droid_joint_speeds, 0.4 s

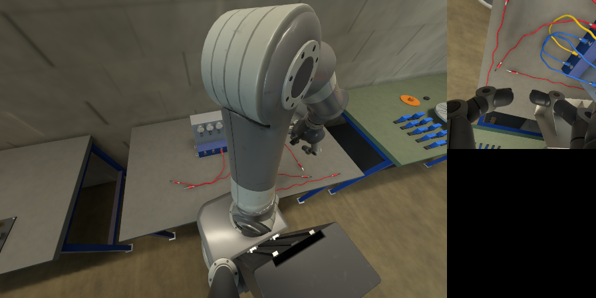R joints -42 14 -112 134 4 48 -102, 225 -359 1128, 5 -20 -98, 99 15 1, 22, tips 0 -24 157, 30 124 158, 0 22 160, -30 125 156. Torso joints 841. Base. Head -24 56. Camera 5 128 1698, 50 -22 -83, -40 -91 0

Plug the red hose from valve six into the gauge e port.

[0.53, -0.24, 0.55, -0.01, -0.29, -0.18, 0.46, 0.85, 0.000, 0.000, 0.000, 0.000, 0.000, 0.000, 0.000, 0.000, 0.000, 0.000, 0.000, 0.000, -0.002, 0.000, 0.000, 0.000, 0.00, 0.00]
